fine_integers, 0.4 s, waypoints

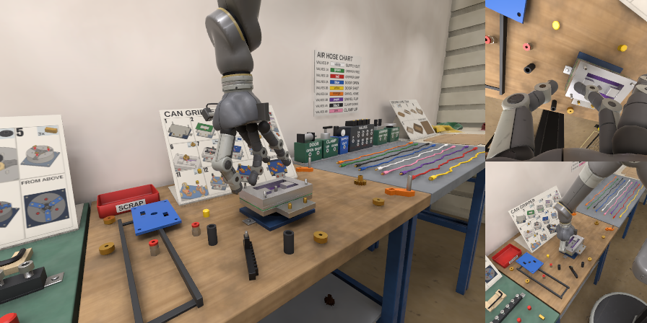R 536 119 106, 1 -3 -100, 33 -94 3, 29, tips 0 -28 176, 30 125 157, 0 25 178, -30 124 157. Base. Camera 153 340 241, 85 -48 -22, -50 -86 -6
53650,11906,10585,30655,5219,150,2948,0,-2767,17590,3034,12504,15672,0,2511,17838,-3034,12401,15739,0,0,0

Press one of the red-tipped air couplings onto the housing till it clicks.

56253,22512,6067,28337,12437,338,2987,0,-2775,17622,3034,12493,15700,0,2546,17860,-3034,12423,15717,-1,0,0
